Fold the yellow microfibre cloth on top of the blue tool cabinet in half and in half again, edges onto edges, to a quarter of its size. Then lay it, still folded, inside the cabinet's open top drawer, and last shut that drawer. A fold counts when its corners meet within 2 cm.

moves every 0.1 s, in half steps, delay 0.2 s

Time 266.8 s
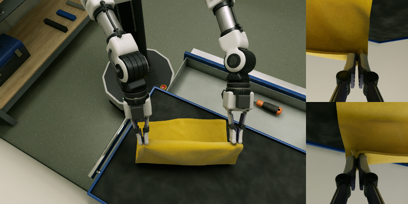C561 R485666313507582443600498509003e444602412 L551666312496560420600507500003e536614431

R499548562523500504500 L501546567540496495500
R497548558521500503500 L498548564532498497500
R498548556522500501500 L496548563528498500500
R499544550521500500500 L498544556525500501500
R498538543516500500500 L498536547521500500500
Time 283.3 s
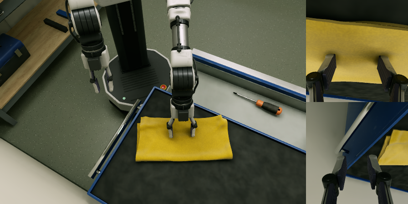C561 R452661355503593463599500510032e432564438 L515696327502590456600500503063e514624427

L500498504500500500497
L501498505500500500508
hold
hold
hold
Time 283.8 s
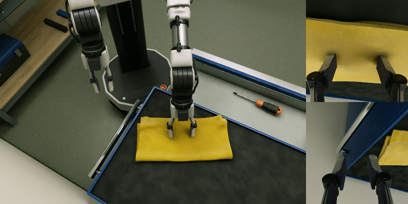C561 R452661355503593463599500510032e432565438 L515696327502590456600500503062e514624427

hold
L500502504502500501490
L500500504502500501490
L500500504500500500490
L500502507500500500495
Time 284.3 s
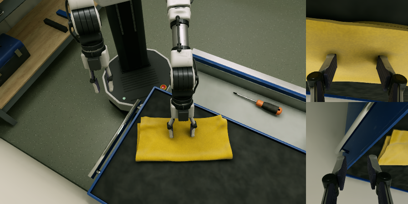C561 R452661355503593463599500510032e432564438 L515695327501590456600500503055e514624427

hold
hold
L500504504501500498490
L500502504501500498490
L499504506500500500493
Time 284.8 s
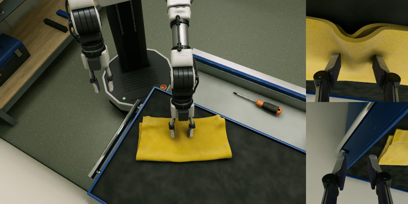C561 R452661355503593463599500510032e432564438 L515695327501590456600500503046e514624427

hold
L501504505
hold
L501504505502500501490
L501504505502500501490
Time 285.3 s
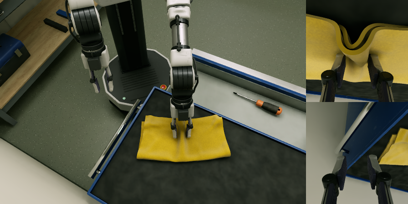C561 R452661355503593463599500510032e432565438 L515695327502590456600500503034e514624427

L501506505500500500493
hold
L499506506500500500490
L499506506503500499490
L500506504503500499493
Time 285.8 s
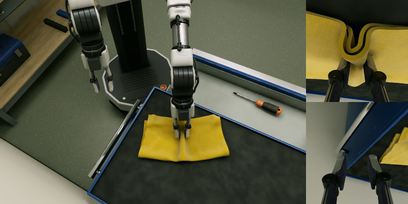C561 R452661355503593463599500510032e432565438 L515695327501590456600500503017e514624427

L500508504500500500494
L501508505500500500495
L500506507500500500495
L501508505502500501495
hold
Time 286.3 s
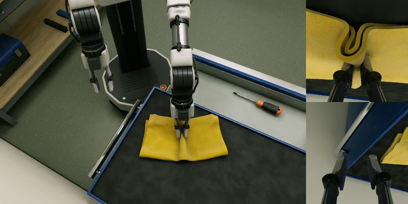C561 R452661355503593463599500510032e432565438 L515695327502590456600499503010e514624427

hold
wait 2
L499486506
L499464506
L500436504
L499418506
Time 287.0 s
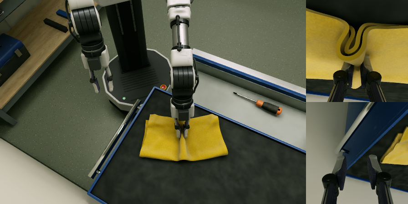C561 R452661355503593463599500510032e432565438 L515694327501590456600500503009e514624427

L495408504
L487412502499500502500
L480422495495498509500
L474428492489494515500
L469438489486492520500
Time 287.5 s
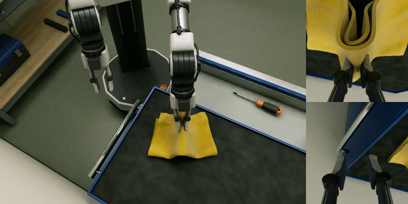C561 R452661355503593463599500510032e432564438 L514676326501590456600500503009e513615429

L463440488485492522500
L458444485486492524500
L460446486487492523500
L469458489489494519500
L479470493490496513500
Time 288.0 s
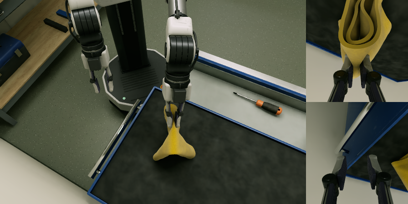C561 R452661355503593463599500510032e432564438 L505660322491585447598516508009e511610430

hold
L497494505498498503500
hold
hold
hold
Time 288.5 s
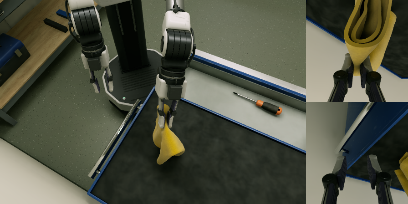C561 R452661355503593463599500510032e432564438 L501654320485580442596526511009e510610431

hold
hold
L500500507
hold
hold
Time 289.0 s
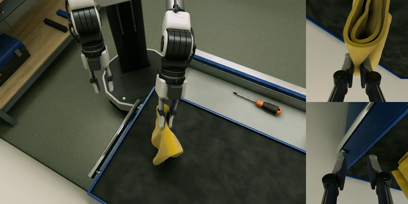C561 R452661355503593463599500510032e432564438 L501654320485580442596526511009e510610431

hold
hold
hold
hold
hold
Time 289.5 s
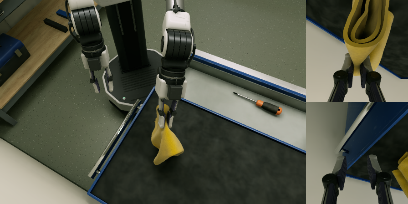C561 R452661355503593463599500510032e432564438 L501654320485580442596526511009e510609431

hold
hold
hold
hold
hold
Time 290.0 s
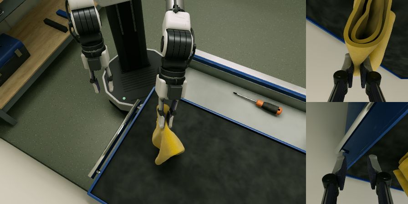C561 R452661355503593463599500510032e432564438 L501654320485580442596526511009e510609431

hold
hold
hold
hold
hold
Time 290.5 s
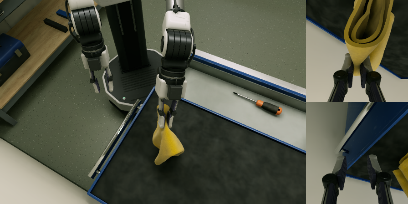C561 R452661355503593463599500510032e432564438 L501654320485580442596526511009e510609431

hold
hold
hold
hold
hold
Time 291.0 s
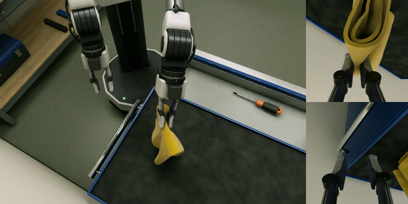C561 R452661355503593463599500510032e432564438 L501654320485580442596526511009e510609431

hold
hold
hold
hold
hold
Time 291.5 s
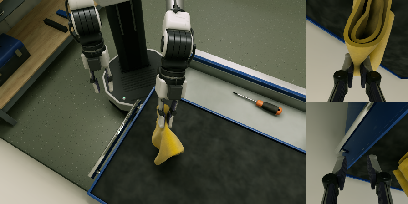C561 R452661355503593463599500510032e432564438 L501654320485580442596526511009e510609431

hold
hold
L502512508
L507526508
L526540510499500506500
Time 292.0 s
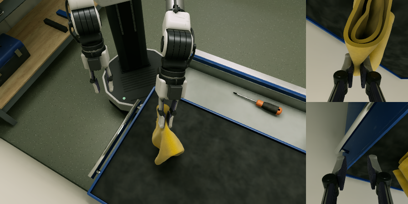C561 R452661355503593463599500510032e432564438 L501654320485580442596526511009e510609431

L547546511499500511500
L564550513498500515500
L565552514498500515500
L568550514498500512500
L566550513498500512500
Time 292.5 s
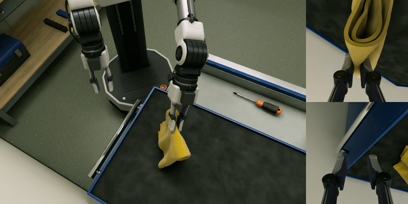C561 R452661355504593463599500510032e432564438 L510665321479578441594533511009e515608431

L565548512499498513500
L565548512499498513500
L566548513498500512500
L569548512498500512500
L569546512499500511500
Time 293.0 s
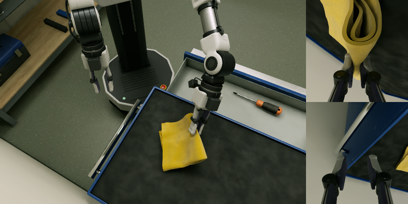C561 R452661355504593463599500510032e432564438 L526678323471575441590543511009e528613430

L571546513499500509500
L573540514
L571532513498500503500
L558520512
L540510511
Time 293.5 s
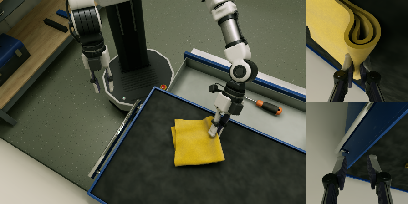C561 R452661355503593463599500510032e432564438 L544689325466572440586549510009e541625431

L518502508
hold
L497496505
hold
hold
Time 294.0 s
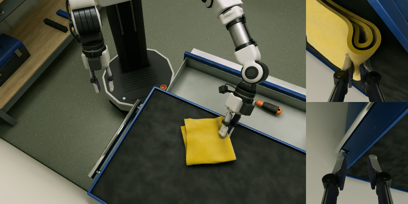C561 R452661355503593463599500510032e432564438 L552692326465572440586550510009e546632431

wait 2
R516502496497490498500
R537508487493478496500
R559514478490464494500
R570516474488456493497
R579518471486452492500
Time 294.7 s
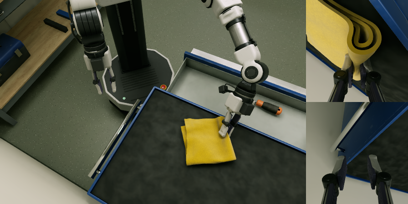C561 R455662354507592462599500517032e434566437 L552692326465572440586550510009e546632431

R580518470484452491500
R579518471485452489500
R578518473485450489500
R576518472485450489500
R573518473485452489500
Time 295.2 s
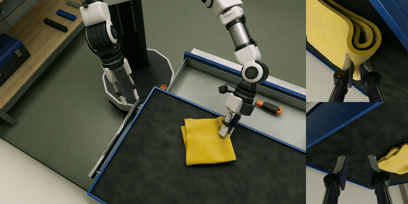C561 R474667347527587459585498552029e439573431 L552692325465572440586550510009e546632431

R574522471487456490500
R577526470490460490500
R581530468493462489500
R579532467494464487500
R577536466494464487500
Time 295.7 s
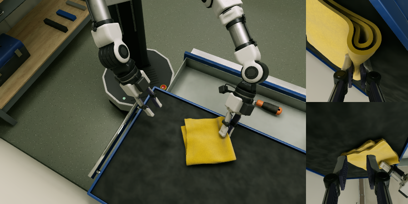C561 R494672339548581465559500581029e442586421 L552692325465572440586550510009e546632431

R576536468494464487500
R567534472495470488500
R554530478496480491500
R540528486497490494500
R534526492
